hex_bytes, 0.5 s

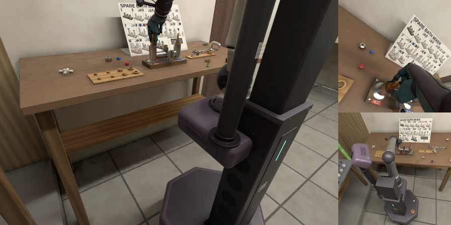R -68 193 945, 0 100 0, -42 0 91, 5, tips 10 33 124, 18 60 126, 7 45 70, -10 41 62, -22 41 56. Base. Camera 1151, 3 53 85, 100 -5 0

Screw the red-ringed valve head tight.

7FC7FD80C800800800E3F76A78B81B86886F81F800800800800800800800800800800800800
